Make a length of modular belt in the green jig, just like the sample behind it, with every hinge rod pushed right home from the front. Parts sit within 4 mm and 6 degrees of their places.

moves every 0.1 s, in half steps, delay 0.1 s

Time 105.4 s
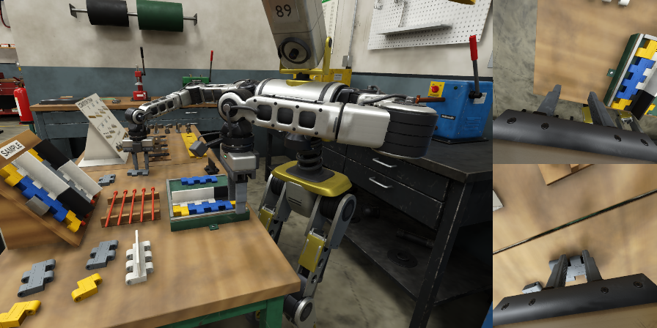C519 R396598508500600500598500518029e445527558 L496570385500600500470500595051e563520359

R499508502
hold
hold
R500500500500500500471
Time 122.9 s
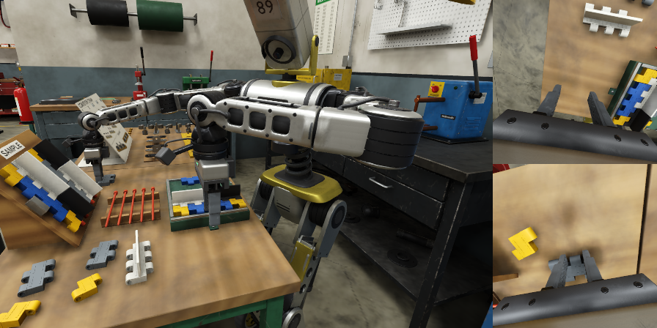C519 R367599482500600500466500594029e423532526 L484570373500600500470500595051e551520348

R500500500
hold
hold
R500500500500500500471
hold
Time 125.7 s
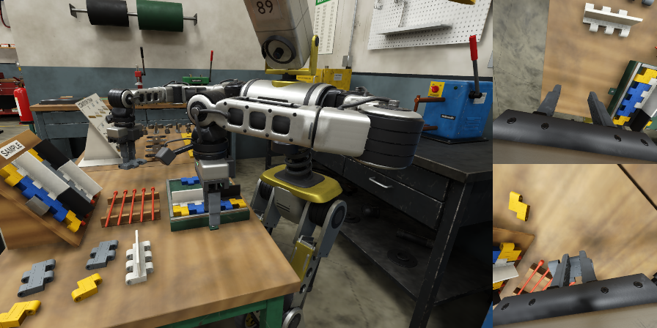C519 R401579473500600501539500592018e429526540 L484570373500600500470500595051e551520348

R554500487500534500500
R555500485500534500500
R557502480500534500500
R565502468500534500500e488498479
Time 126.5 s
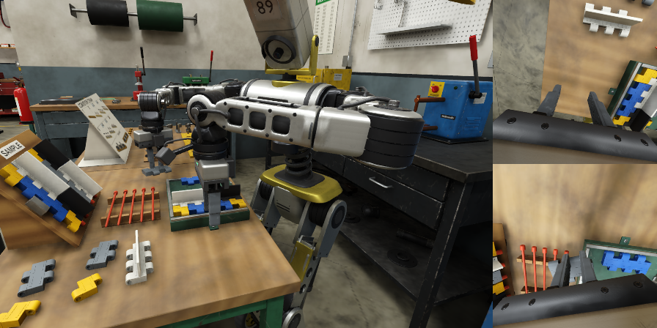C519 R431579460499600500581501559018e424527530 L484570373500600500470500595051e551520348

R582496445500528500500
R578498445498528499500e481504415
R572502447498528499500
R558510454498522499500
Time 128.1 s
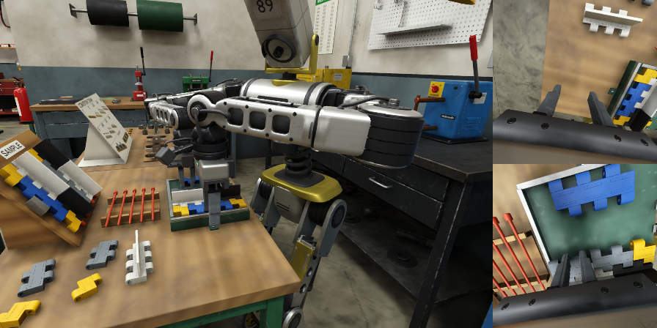C519 R457588441500600500595500531018e420535503 L484570373500600500470500595051e551520348

hold
R500500500
R500502500
R500504500
R500504500
R498504499
R498504499
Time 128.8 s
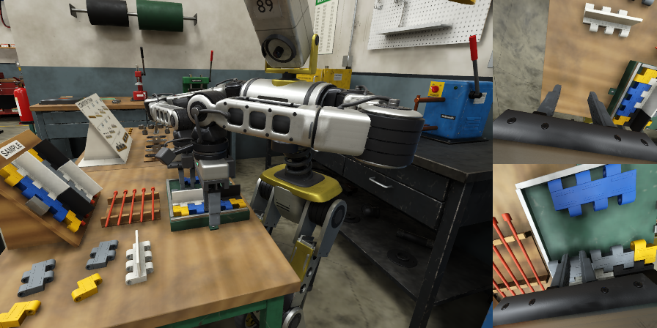C519 R457588441500600500595500531018e420535503 L484570373500600500470500595051e551520348

R500504500
R500504500
R500506500
R498506499
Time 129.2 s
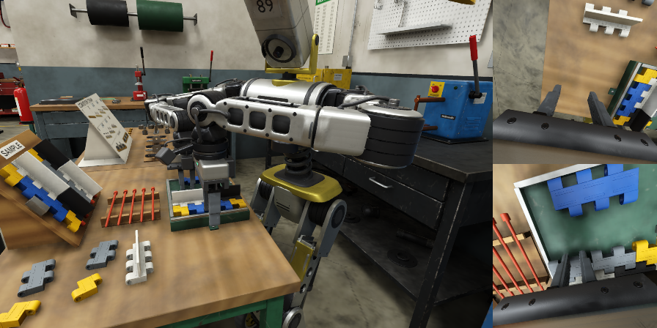C519 R456589441500600500595500531018e420536503 L484570373500600500470500595051e551520348

R500506500
R500506500
R500506500
R500506500
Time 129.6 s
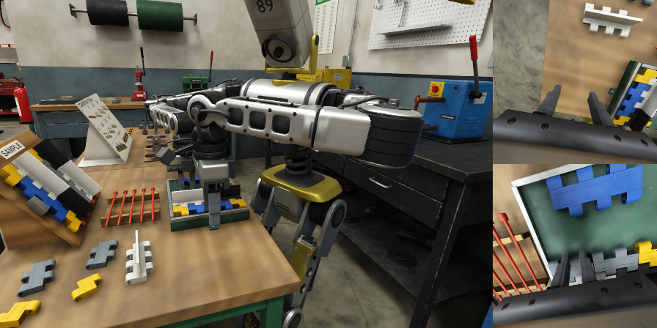C519 R456591441500600500595500531018e420536503 L484570373500600500470500595051e551520348

R500504500
hold
R501500498
hold
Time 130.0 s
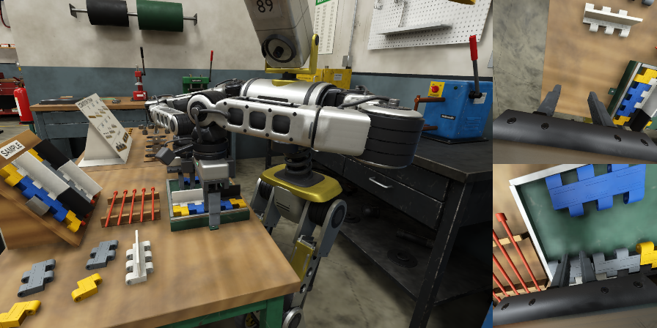C519 R456592441500600500595500531018e420537503 L484570373500600500470500595051e551520348

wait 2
R501500498
hold
R501500498
hold
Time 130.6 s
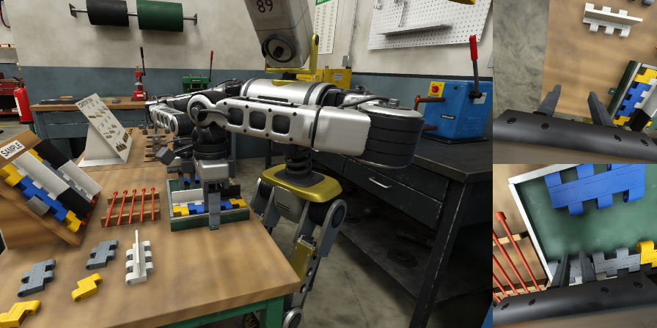C519 R457592441500600500595500531018e420537503 L484570373500600500470500595051e551520348

hold
R501500498500500500514
R501500498500500500511
hold
hold
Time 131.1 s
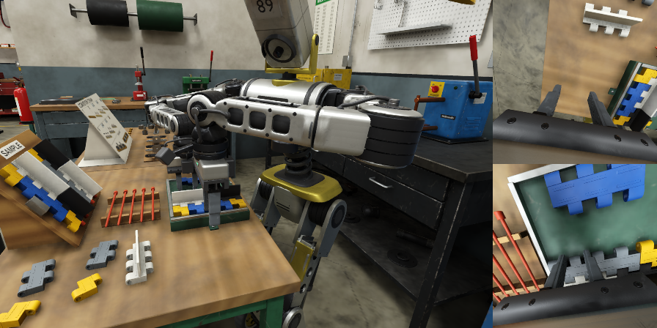C519 R457592440500600500595500531030e420537502 L484570373500600500470500595051e551520348

hold
hold
R500488500
R500472500
R500454500
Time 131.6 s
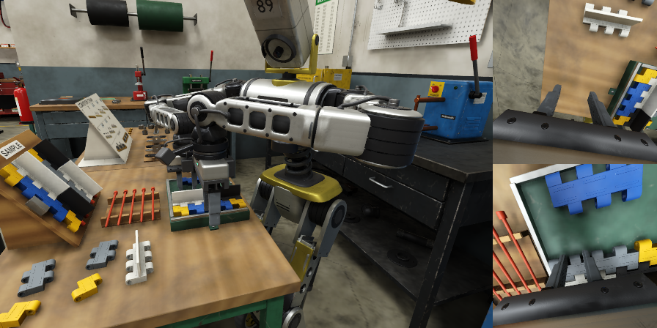C519 R457589440500600500595500531029e420535502 L484570373500600500470500595051e551520348

R497442501500504500500
R485444509500514500500
R471456515502526501500
R464476521503532499500
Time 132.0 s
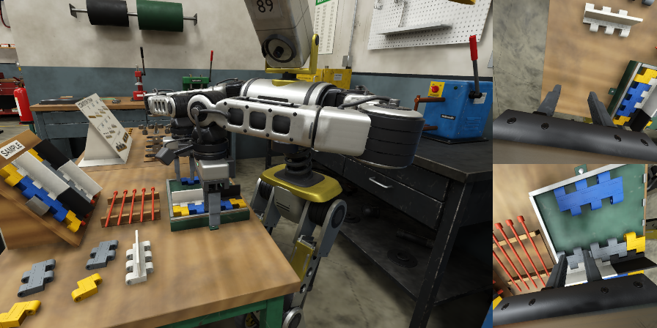C519 R453577442500600500598500521029e419530505 L484570373500600500470500595051e551520348

R461494522503532499500
R463502523502532501500
R468500523502534501500
R468498523503534499500
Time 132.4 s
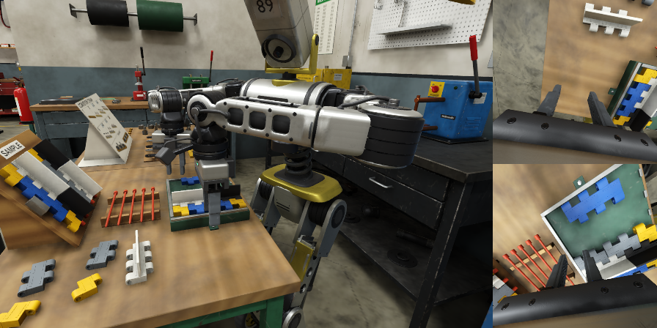C519 R446576447500600502600500495029e420529513 L484570373500600500470500595051e551520348

R467498520501532498500
R467498520501532498500
R467498520503534499500
R469500521503534499500
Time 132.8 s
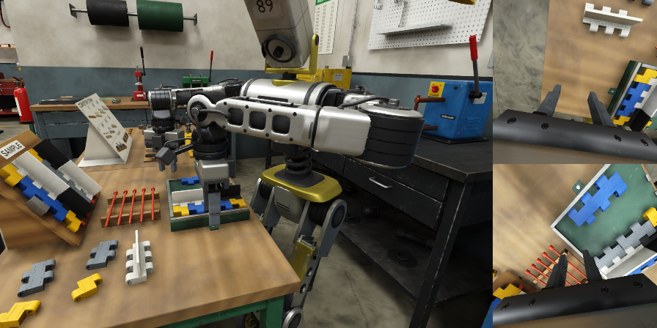C519 R439576451502600502596499473029e421528519 L484570373500600500470500595051e551520348

R469500521501532498500
R469498521500532500500
R469498519502534501500
R468498518503534499500
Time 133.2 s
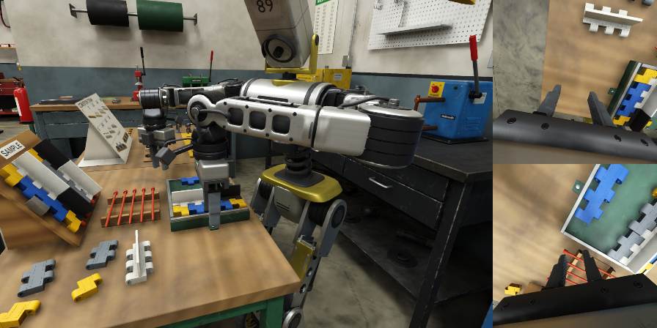C519 R432576456503600502586498449029e422528525 L484570373500600500470500595051e551520348

R465498519501532498500
R465498519501532498500
R464496521501534498500
R466496522501534498500
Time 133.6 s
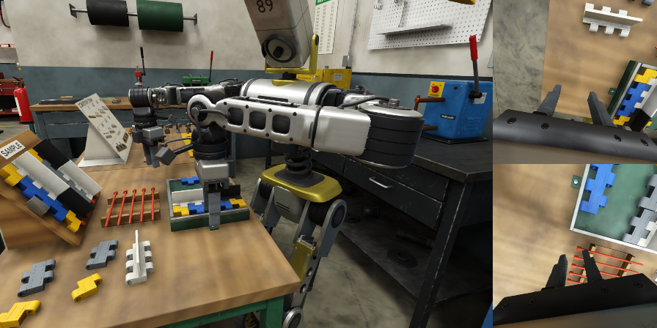C519 R424575460506600502570498429029e424527530 L484570373500600500470500595051e551520348

R466498522501532498500
R466498522501532498500
R467498520500534500500
R467498520500534500500
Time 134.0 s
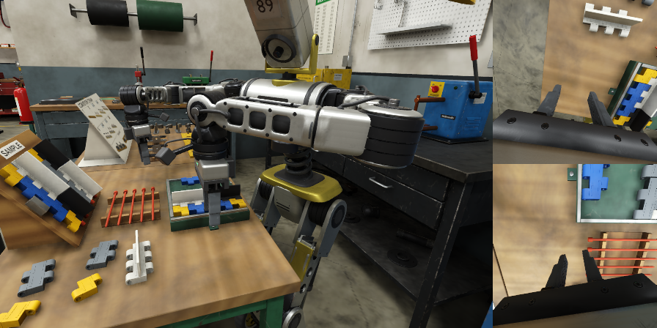C519 R417574465508600501550497413029e426526535 L484570373500600500470500595051e551520348

R465498519501532498500
R464498521501532498500
R464500521501534498500
R464502517499534497500
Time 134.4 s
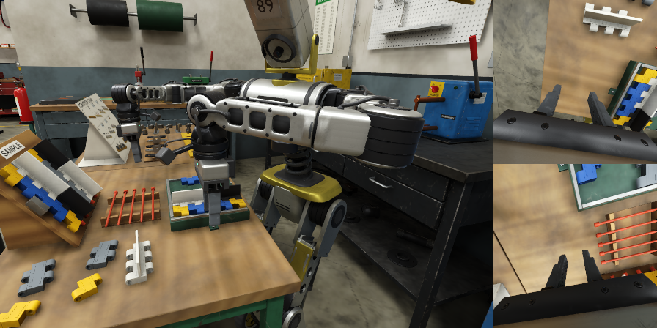C519 R408574470509600499522497403029e428526538 L484570373500600500470500595051e551520348

R460502510498532499500
R456504504499532497500
R454508499499532497500
R454510495499534497500
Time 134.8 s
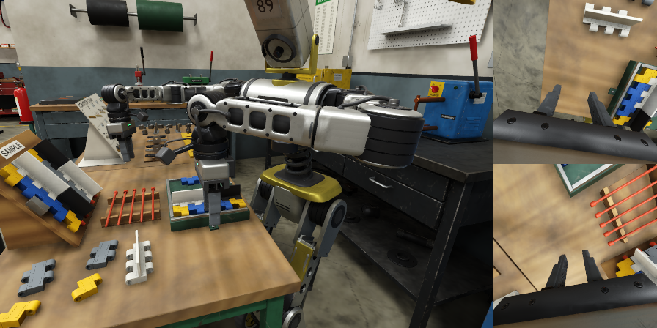C519 R398575472511599495497496400029e427526537 L484570373500600500470500595051e551520348

R454512495499534497500
R453512496499532497500
R451510496498532499500
R453510496498534499500
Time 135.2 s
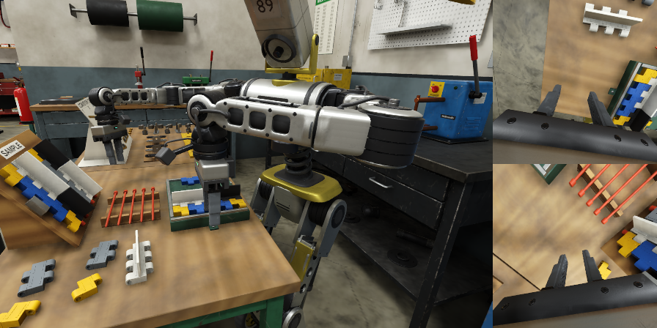C519 R388578470511599491471495404029e425528533 L484570373500600500470500595051e551520348

R456510495496534498500
R453512496496532498500
R452512498498532499500
R452512498498534499500
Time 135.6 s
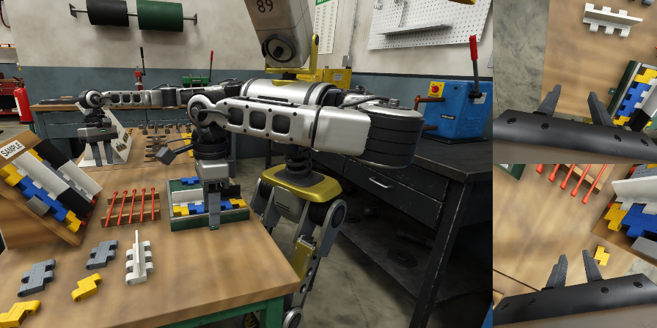C519 R379580470510599487451494413029e424529529 L484570373500600500470500595051e551520348

R452510498496534498500
R452510498496532498500
R451510497498532499500
R451512496498534499500
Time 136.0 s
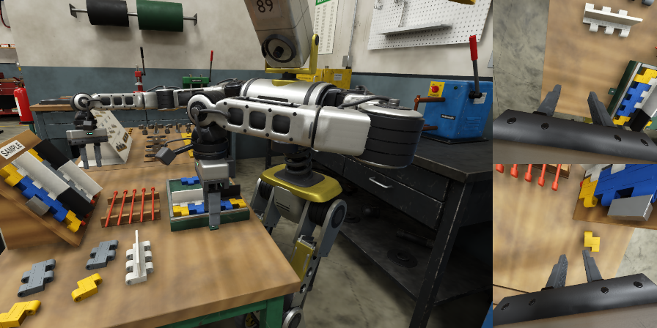C519 R367583470508598482428494431029e421530521 L484570373500600500470500595051e551520348

R453516492496532500500
R463526481497522501500
R472532470499514502500
R484530473
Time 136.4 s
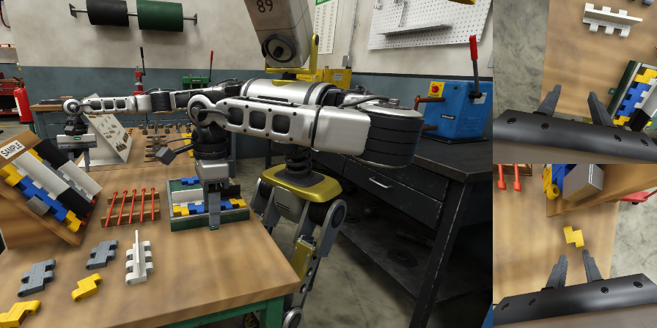C519 R359587466505598479417493445029e420531514 L484570373500600500470500595051e551520348

R495522482
R500518491500500500500
R499518497
R500516500
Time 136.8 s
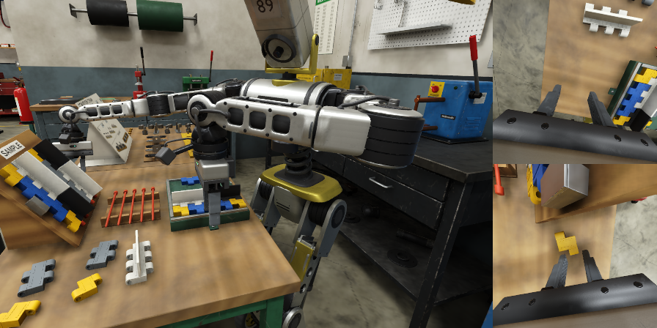C519 R358593463504598479416492446029e420534507 L484570373500600500470500595051e551520348

R500510500
R500506500
R501504498
hold
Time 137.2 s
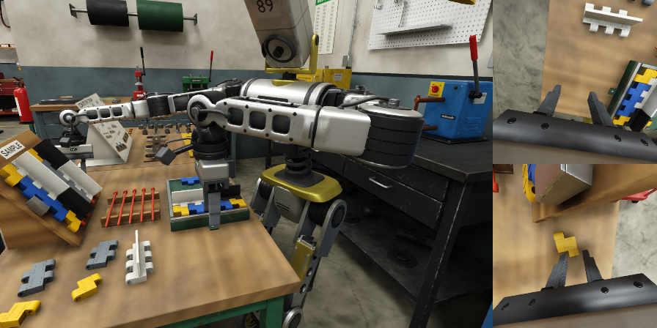C519 R358594463504598479416492446029e420534506 L484570373500600500470500595051e551520348

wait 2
R500502500
R500504500
R500506500
R500510500
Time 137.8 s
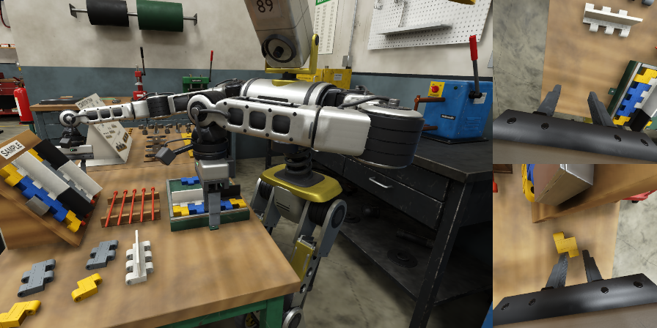C519 R358595463504598479416492446029e420535506 L484570373500600500470500595051e551520348

R500512500
R500512500
R503510499
R503510499
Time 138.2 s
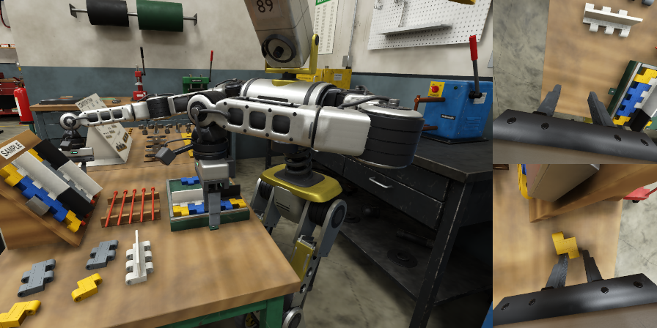C519 R358597463504598479416492446029e420536506 L484570373500600500470500595051e551520348

R500508500
R499506502
hold
R500502500
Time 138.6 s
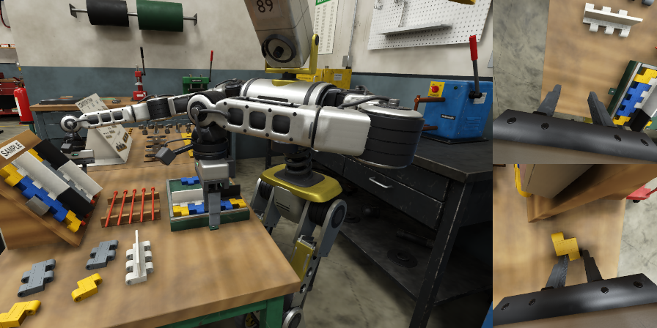C519 R358599463504598479416492446029e420536506 L484570373500600500470500595051e551520348

hold
hold
R500500500500500500471
hold
hold
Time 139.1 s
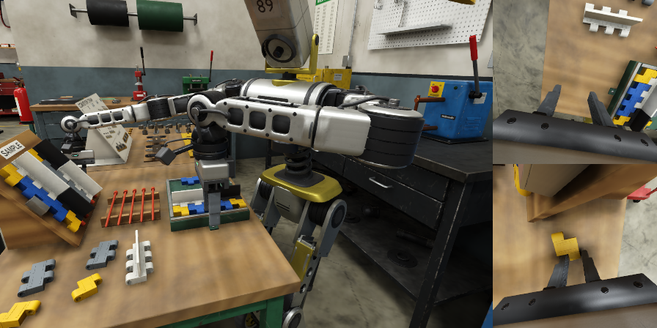C519 R358599463504598479416492446019e420536506 L484570373500600500470500595051e551520348

hold
hold
hold
R501490503e499504513
R505476504
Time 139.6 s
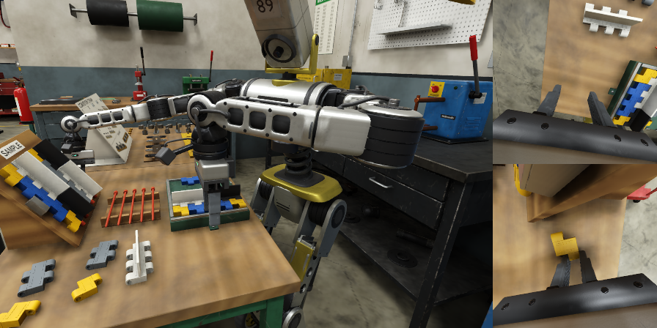C519 R358599463504598479416492446019e420536506 L484570373500600500470500595051e551520348

R509458509
R516444509500496500500
R527450512501482498500
R535462514501470498500
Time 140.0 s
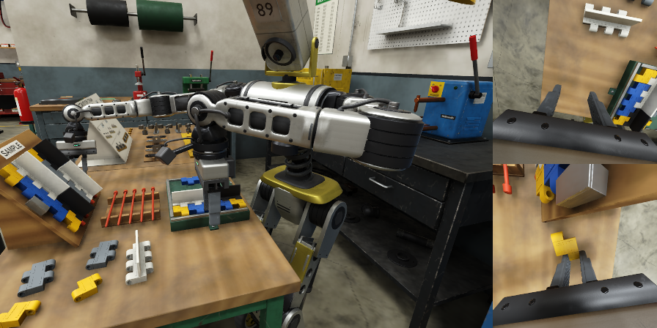C519 R361589465505598479418492444019e420534512 L484570373500600500469500595051e551521348

R539478511501466498500
R539486507501466498500
R539490507501466498500
R539492507501466498500
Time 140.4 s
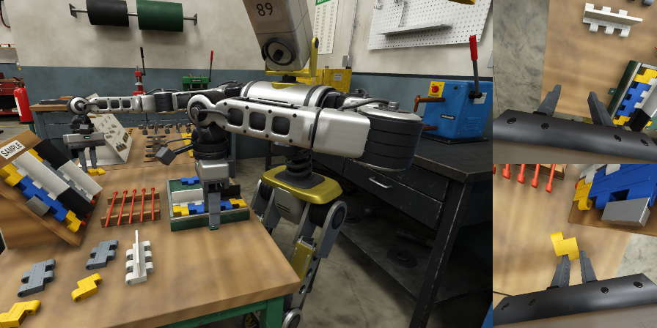C519 R370584467511598483437493422019e421532521 L484570373500600500470500595051e551521348

R541492507501466498500
R538490508501466498500
R537490510501466498500
R538490508501466498500
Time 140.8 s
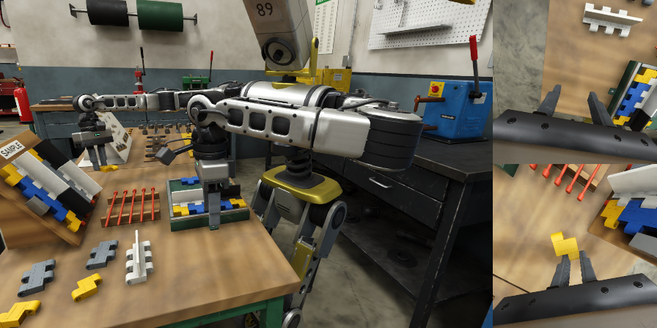C519 R379582469516598487460494409019e423531526 L484570373500600500470500595051e551521348

R538490508501466498500
R536488508500466500500
R534488507500466500500
R533490509501466498500
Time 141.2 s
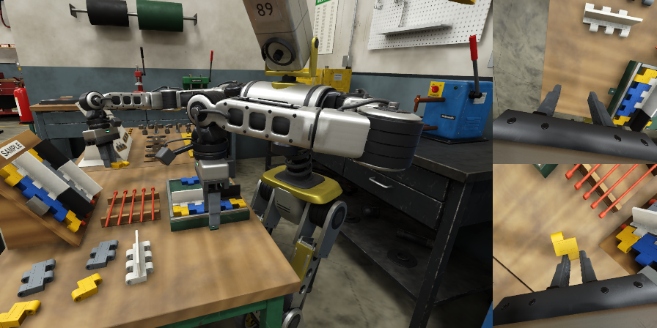C519 R386580470518598491482495402019e424531529 L484570373500600500470500595051e551521348

R535490509503464499500
R535490509503466499500
R535490509501466498500
R534492507500466500500
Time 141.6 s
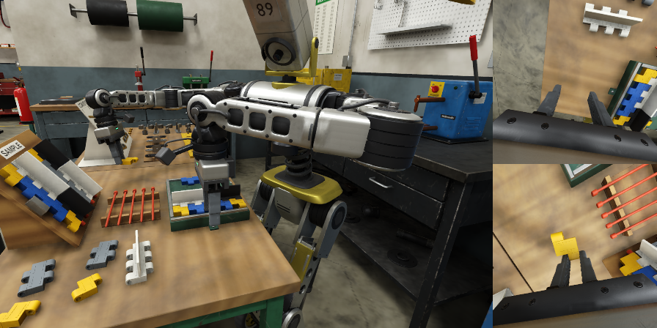C519 R395577473520598498512496401019e425530532 L484570373500600500470500595051e551521348

R535494505502466501500
R535494500503466499500
R536496494501466498500
R535498490500466500500
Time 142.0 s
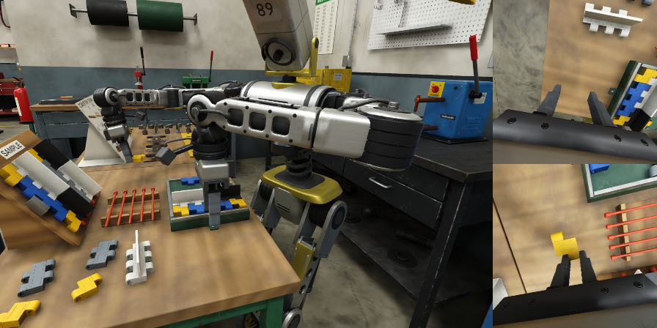C519 R402576473520598504535497406019e425529534 L484570373500600500470500595051e551521348

R536502488500466500500
R536502488500466500500
R535502490500466500500
R535502492502466501500
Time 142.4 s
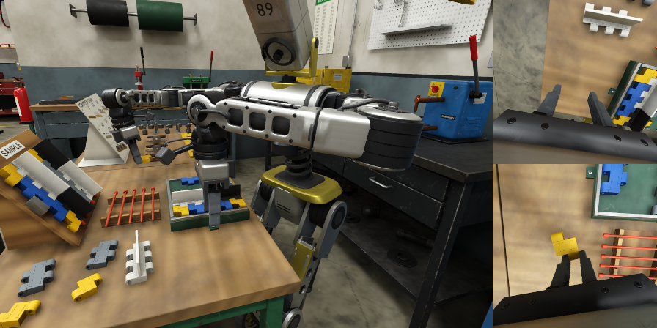C519 R411577470517598510561497421019e425530533 L484570373500600500470500595051e551521348

R535502490502466501500
R536500488501466498500
R535500485501466498500
R535500485500466500500e494496484
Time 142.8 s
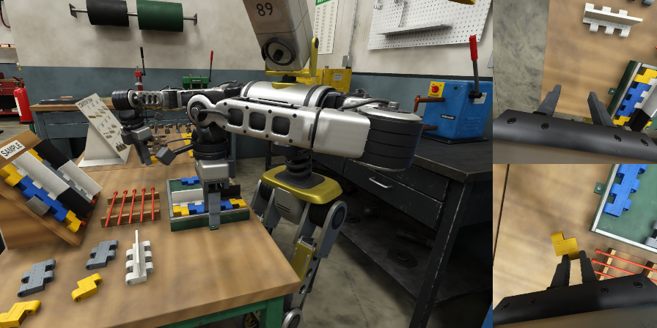C519 R419577467514598515580498440019e424531530 L484570373500600500470500595051e551521348

R535500485500466500500
R533498484500466500500
R533500486500466500500
R535502485500466500500
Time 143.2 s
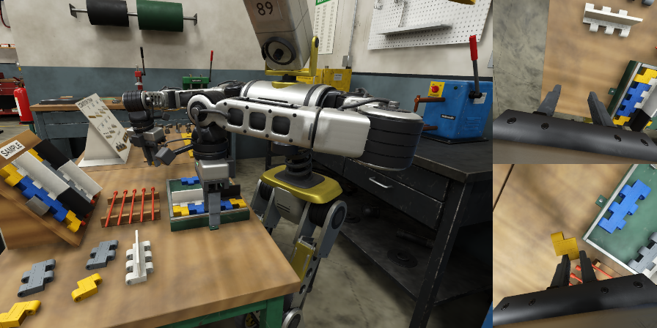C519 R426577465510598518592498460019e423530527 L484570373500600500470500595051e551521348

R534500487500466500500
R532498488500466500500
R530500487500466500500e494492475
R533502484500466500500e492484474
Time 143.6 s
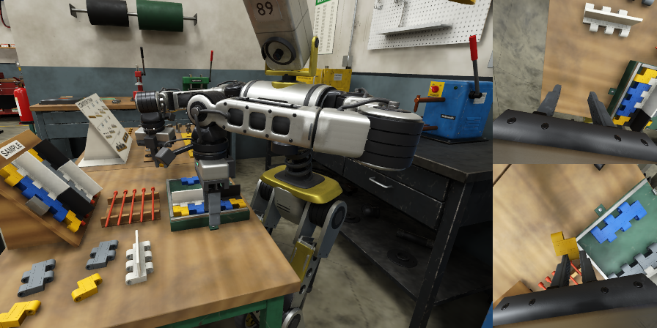C519 R434577461503598520599499489019e421531521 L484570373500600500470500595051e551521348

R533500484499466502500e493482473
R534500487499466502500e494484473
R534502487500466500500
R534506487500468500500
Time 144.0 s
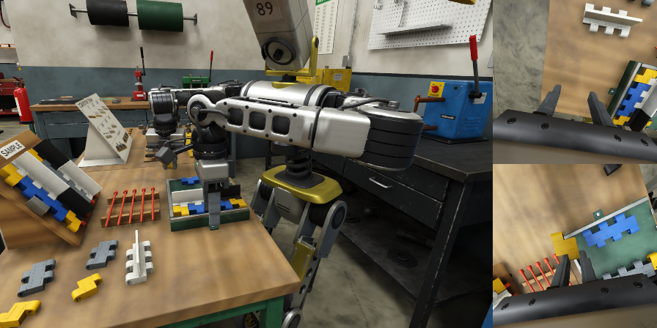C519 R441577458497598520599500516019e420528515 L484570373500600500470500595051e551520348

R527516488500474500500
R520524489500480500500
R511528494
R503528499
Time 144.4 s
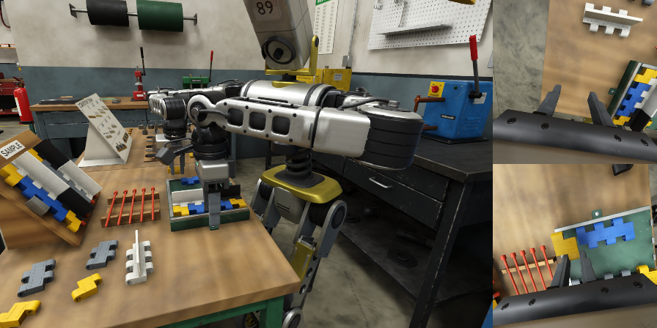C519 R446582456494598519595500531019e419530511 L484570373500600500470500595051e551521348

R499522502500500500500
R500516500
R500512500
R500508500
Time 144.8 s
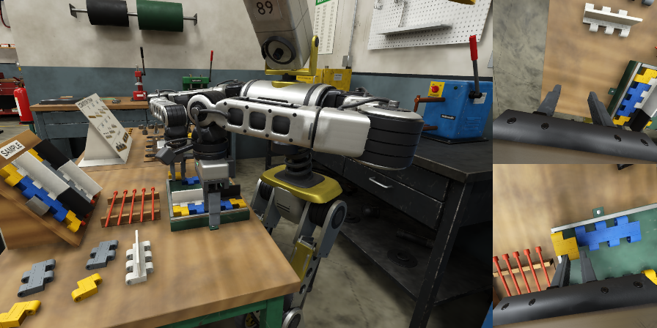C519 R446586456494598519595500531019e419532511 L484570373500600500470500595051e551521348

R500506500
R502506501
R502504501
R500502500
